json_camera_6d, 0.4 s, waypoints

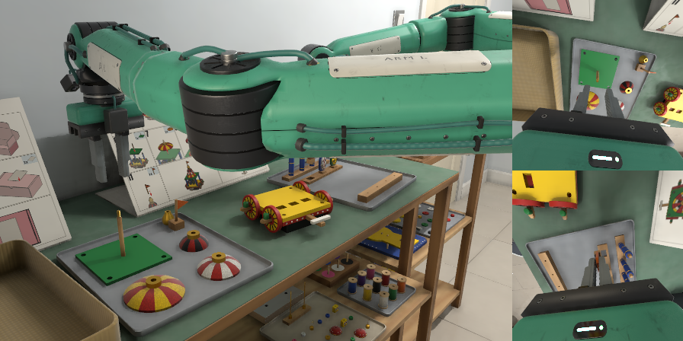R 138 -61 1159, -1 94 33, -75 -23 62, 7. L -244 2 793, 0 94 33, 74 -23 64, 30. Base. Camera 436, 0 -94 -33
{"right": {"position": [0.138, -0.061, 1.159], "rotation": [-0.663, 0.242, -0.708, -0.749, -0.227, 0.623], "gripper": 0.007}, "left": {"position": [-0.244, 0.002, 0.793], "rotation": [-0.678, -0.239, 0.695, 0.735, -0.226, 0.639], "gripper": 0.030}, "base": [0.000, 0.000, 0.000]}

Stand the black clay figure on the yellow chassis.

{"right": {"position": [0.112, -0.045, 1.005], "rotation": [-0.785, 0.200, -0.586, -0.619, -0.258, 0.742], "gripper": 0.000}, "left": {"position": [-0.244, 0.003, 0.793], "rotation": [-0.678, -0.239, 0.695, 0.735, -0.226, 0.639], "gripper": 0.030}, "base": [0.000, 0.000, 0.000]}
